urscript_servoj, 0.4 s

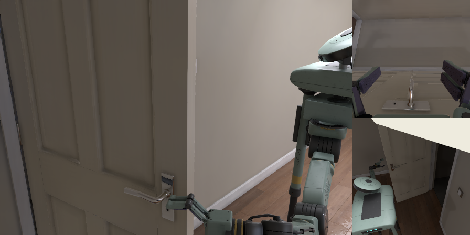R joints -17 66 13 54 -88 -68 149, 1013 -76 1025, 52 -85 -4, 0 -5 100, 120. Torso joints 585. Camera 1462 382 1510, -68 -66 -31, -69 72 -1
servoj([-0.3019, 1.1577, 0.2284, 0.9432, -1.5378, -1.1950, 2.5944])
rq_move(1)
set_torso([0.585])

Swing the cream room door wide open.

halt
